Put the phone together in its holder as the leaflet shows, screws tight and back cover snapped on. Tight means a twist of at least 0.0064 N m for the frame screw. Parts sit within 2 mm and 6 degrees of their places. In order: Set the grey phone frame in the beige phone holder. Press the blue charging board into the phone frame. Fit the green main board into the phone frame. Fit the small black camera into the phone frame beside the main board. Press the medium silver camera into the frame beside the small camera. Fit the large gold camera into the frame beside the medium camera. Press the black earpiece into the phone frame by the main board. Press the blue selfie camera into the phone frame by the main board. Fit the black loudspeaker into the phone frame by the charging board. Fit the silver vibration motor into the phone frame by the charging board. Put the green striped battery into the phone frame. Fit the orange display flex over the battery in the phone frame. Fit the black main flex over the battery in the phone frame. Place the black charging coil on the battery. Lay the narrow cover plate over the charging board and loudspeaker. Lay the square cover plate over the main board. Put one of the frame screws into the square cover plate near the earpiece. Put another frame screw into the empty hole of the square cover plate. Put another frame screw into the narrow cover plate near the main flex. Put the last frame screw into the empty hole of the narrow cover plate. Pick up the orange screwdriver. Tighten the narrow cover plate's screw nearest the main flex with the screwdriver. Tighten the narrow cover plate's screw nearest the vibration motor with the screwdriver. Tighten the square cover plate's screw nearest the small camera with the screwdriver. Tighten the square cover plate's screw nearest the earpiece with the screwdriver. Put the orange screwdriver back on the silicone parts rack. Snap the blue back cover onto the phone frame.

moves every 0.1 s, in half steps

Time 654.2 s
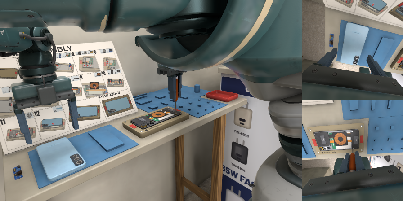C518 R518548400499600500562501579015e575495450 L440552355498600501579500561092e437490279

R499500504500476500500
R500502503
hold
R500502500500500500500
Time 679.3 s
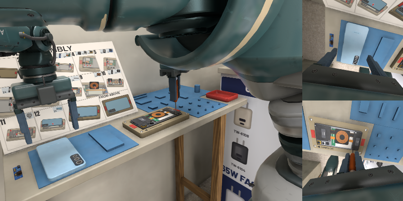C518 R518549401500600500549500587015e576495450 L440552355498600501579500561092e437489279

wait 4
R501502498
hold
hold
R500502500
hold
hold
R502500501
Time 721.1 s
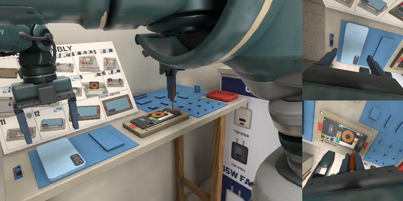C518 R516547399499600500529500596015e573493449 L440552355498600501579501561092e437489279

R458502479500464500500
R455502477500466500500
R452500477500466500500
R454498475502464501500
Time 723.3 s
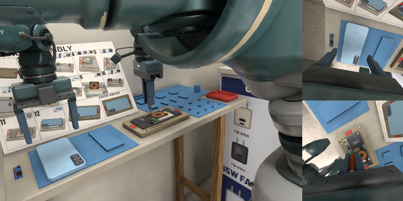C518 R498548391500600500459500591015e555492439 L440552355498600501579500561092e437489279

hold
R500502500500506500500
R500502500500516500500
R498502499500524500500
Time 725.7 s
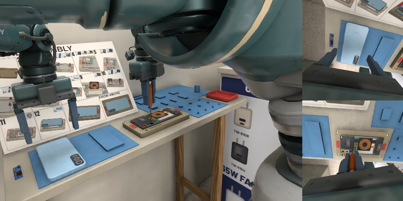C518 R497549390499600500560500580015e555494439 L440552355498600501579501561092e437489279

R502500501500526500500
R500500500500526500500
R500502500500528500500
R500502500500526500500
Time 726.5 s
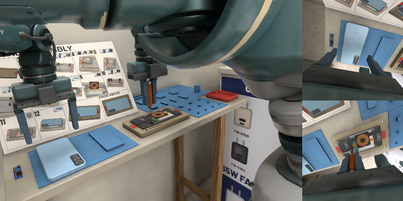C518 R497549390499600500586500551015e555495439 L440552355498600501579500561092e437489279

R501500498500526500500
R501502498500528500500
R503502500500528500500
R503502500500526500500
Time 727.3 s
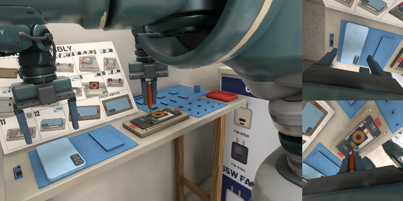C518 R497549391499600500599501513015e556495440 L440552355499600501579500561092e437489279

R499502502501526498500
R499500502501528498500
R500500500502528501500
R501500498502526501500
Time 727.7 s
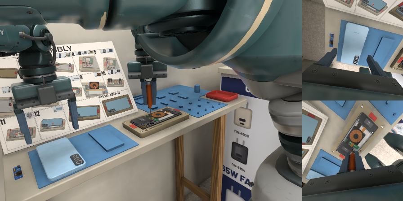C518 R496549391500600500600500496015e556496439 L440552355499600501579500561092e437489279

R500502500500526500500
R501502498500526500500
R500502500500526500500
R502500501500526500500
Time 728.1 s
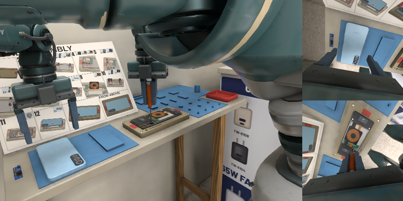C518 R496549391500600501597500474015e556496439 L440552355498600501579500561092e437489279

R502500501500526500500
R502502501500526500500
R502502501500528500500
R500502500501528498500
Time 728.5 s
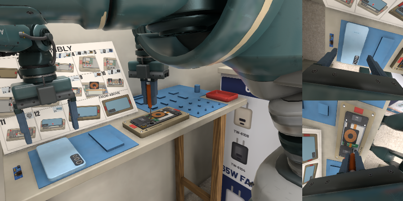C518 R496549391499600500591501458015e556497440 L440552354498600501579500561092e437489279

R500502500501526498500
R499502502501526498500
R499500502500526500500
R500500500500526500500
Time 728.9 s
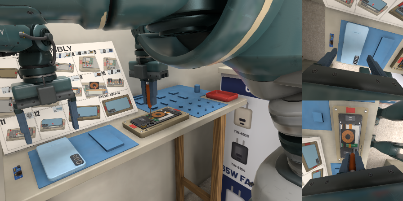C518 R496549391500600500579500439015e556497439 L440552354498600501579500561092e437489279

R500502500500526500500
R501500498502526501500
R500500500500528500500
R500500500500522500500
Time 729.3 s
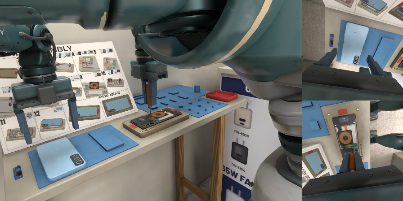C518 R496549391500600501567500426015e556498439 L440552355498600501579500561092e437489279

hold
hold
R502502501
hold
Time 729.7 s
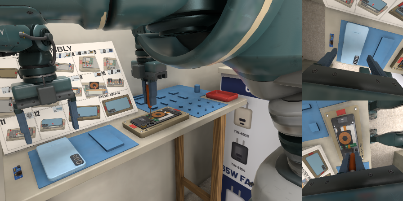C518 R496549391500600501564500423015e556498439 L440552354498600501579500561092e437489279

hold
hold
R500500500
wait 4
R500502500
hold
R500504500500506500500
R500504500500516500500
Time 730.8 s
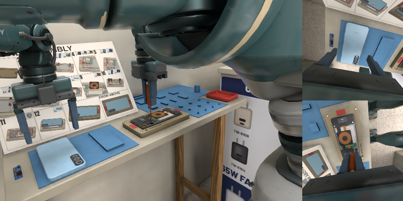C518 R496549391500600501564500423015e556498439 L440552355498600501579500561092e437489279

R500504500500522500500
R500504500500524500500
R500502500500524500500
R500502500500524500500
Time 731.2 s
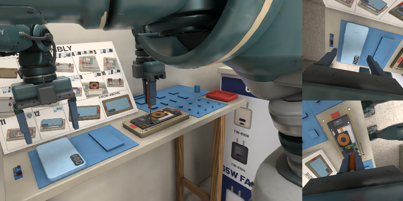C518 R496549392500600501551500414015e556498439 L440552354498600501579500561092e437489279

R500504500500526500500
R500504500500526500500
R500502500500526500500
R500502500500524500500
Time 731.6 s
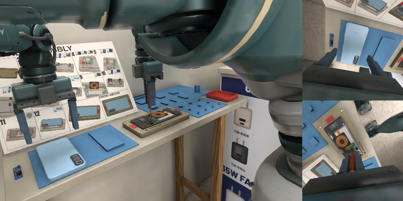C518 R496549392500600500535500406015e556499439 L440552354498600501579500561092e437489279

R500504500500524500500
R500504500500524500500
R500502500500526500500
R500502500500526500500
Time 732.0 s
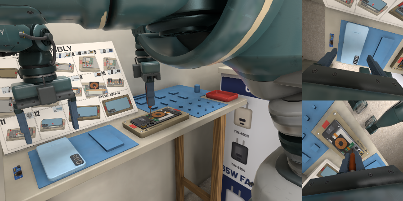C518 R496549392500600500515500401015e556499439 L440552354498600501579500561092e437489279

R500504500500524500500
R500504500500524500500
R500502500501524498500
R500502500501524498500
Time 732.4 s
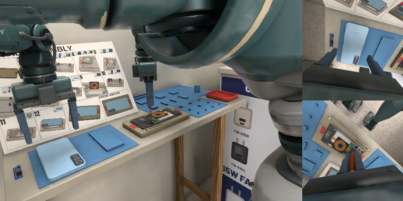C518 R497549392501600500497500400015e556500439 L440552355498600501579501561092e437489279

R500504500500524500500
R500504500500524500500
R500502500500526500500
R500502500500526500500
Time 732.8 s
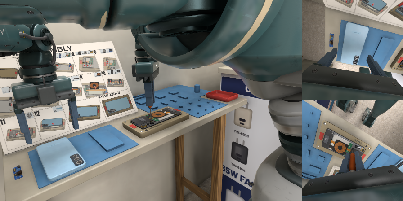C518 R497549392501600500479500402015e556500439 L440552355498600501579500561092e437489279

R500502500500524500500
R500504500500524500500
R500502500500524500500
R500502500500526500500
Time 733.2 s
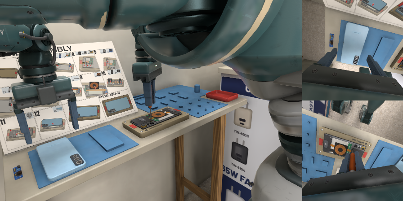C518 R497549392501600500462500407015e556501438 L440552354498600501579500561092e437489279

R500504500500524500500
R500504500500524500500
R500502500500524500500
R500502500501524498500
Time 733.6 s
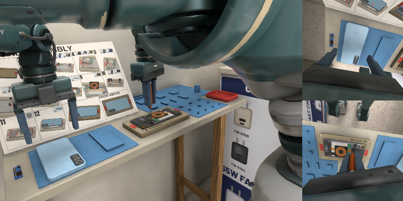C518 R497549392500600500446500416015e556502438 L440552354498600501579500561092e437489279

R500504500501524498500
R500504500500524500500
R500502500500526500500
R500502500500526500500
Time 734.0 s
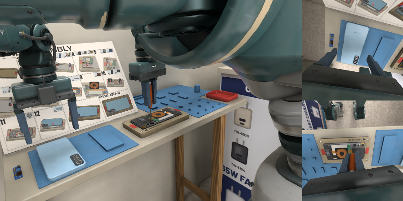C518 R497549392500600500432500427015e556502438 L440552355498600501579501561092e437489279

R500502500500524500500
R500504500500524500500
R500504500500524500500
R500502500500524500500
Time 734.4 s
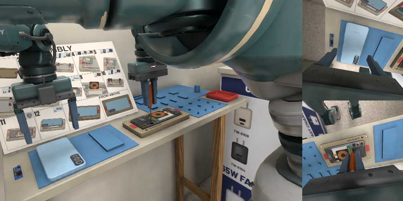C518 R498549392500600500420500440015e556503438 L440552354498600501579500561092e437489279

R500502500500524500500
R500502500500524500500
R498502499501524498500
R498504499501524498500
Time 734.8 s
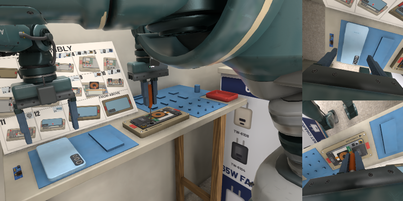C518 R498549392500600500411500453015e555503438 L440552354498600501579500561092e437489279

R500502500500524500500
R500502500499524502500
R500504500500524500500
R500502500500526500500
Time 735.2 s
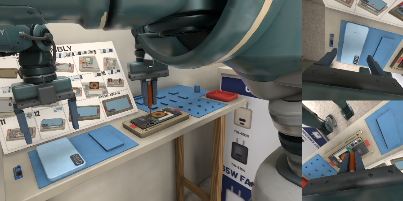C518 R498549392500600500404500472015e555504438 L440552355498600501579501561092e437489279

R500502500500526500500
R500504500498524499500
R500502500500524500500
R500502500500524500500
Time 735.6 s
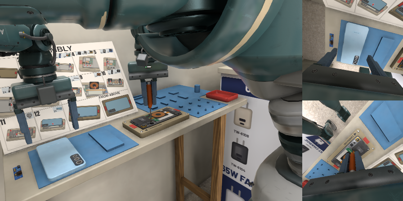C518 R498549392500600499400500490015e555505437 L440552355498600501579500561092e437489279

R500502500500524500500
R500504500500524500500
R498502499501524498500
R498502499501524498500
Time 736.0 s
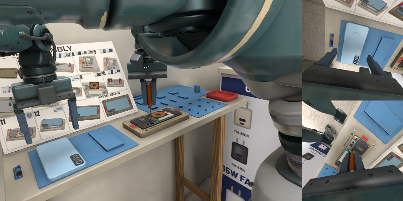C518 R498549392500600500400500508015e555506437 L440552354498600501579501561092e437489279

R500502500498524499500
R500502500499524502500
R500504500500524500500
R500502500500524500500
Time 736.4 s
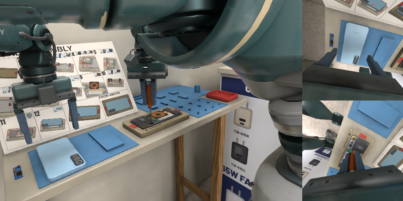C518 R498549392500600500403500526015e555506437 L440552355498600501579501561092e437489279

R500502500498524499500
R500504500500524500500
R500502500500524500500
R500502500500524500500
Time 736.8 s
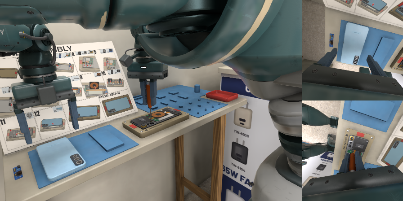C518 R498549392500600500409500542015e555507437 L440552354498600501579500561092e437489279

R500502500498524499500
R500504500500524500500
R500504500500520500500
R500502500
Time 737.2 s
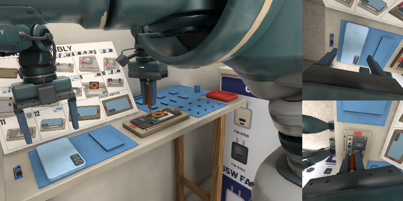C518 R498549391499600499417500556015e556508436 L440552354498600501579500561092e437489279

hold
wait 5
R500500500
R501500498
R501498498
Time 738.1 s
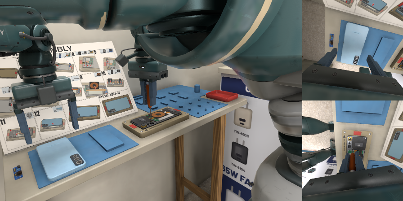C518 R498549391499600499418500558015e556508436 L440552355499600501579500561092e437489279

R501496498500492500500
R501496498500456500500
R500496500498416499500
R500498500500396500500
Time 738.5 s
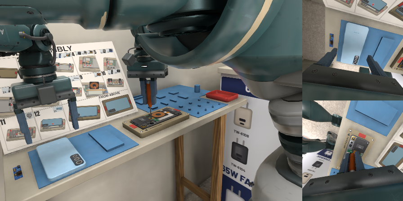C518 R498548392500600499402500521015e555506437 L440552355498600501579500561092e437489279

R499500502500394500500
R500500500500394500500
R499498502500392500500
R500500500500392500500
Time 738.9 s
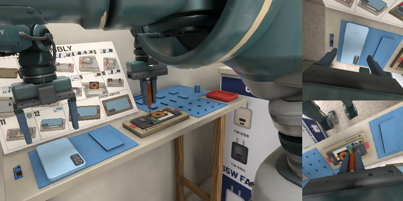C518 R497548392501600499416500445015e555503438 L440552355498600501579501561092e437489279

R498500499500392500500
R501500498502394501500
R501500498500392500500
R500500500500392500500
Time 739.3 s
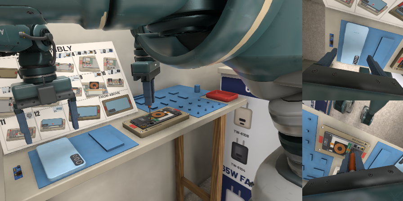C518 R496548392501600500480501402015e555499438 L440552355498600501579501561092e437489279

R500500500500394500500
R500500500500394500500
R500500500500392500500
R500500500500390500500
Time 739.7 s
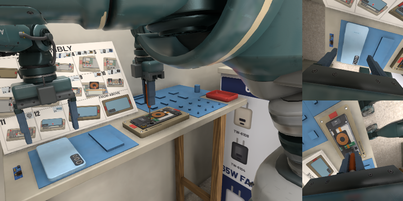C518 R496548391500600501555501417015e555497439 L440552355498600501579500561092e437489279

R499500502498392499500
R499500502498392499500
R500500500500392500500
R500498500500394500500
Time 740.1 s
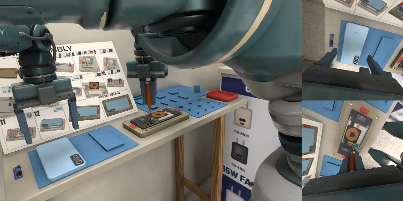C518 R496548390500600501598500481015e555495439 L440552355498600501579500561092e437489279

R500498500500394500500
R500500500500392500500
R501502498500392500500
R500500500500392500500
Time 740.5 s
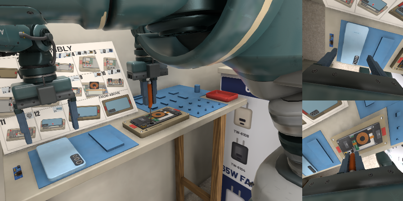C518 R497548389499600500583500556015e555493439 L440552355498600501579500561092e437489279

R500500500500400500500
R500500503500436500500
R499500504
R499500504500496500500
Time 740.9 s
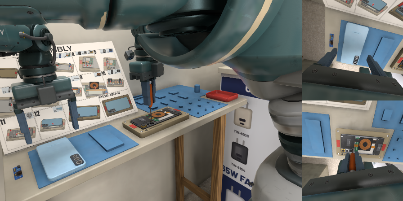C518 R497548390499600500556500583015e555492439 L440552355498600501579500561092e437489279

hold
hold
R500502500
hold
hold
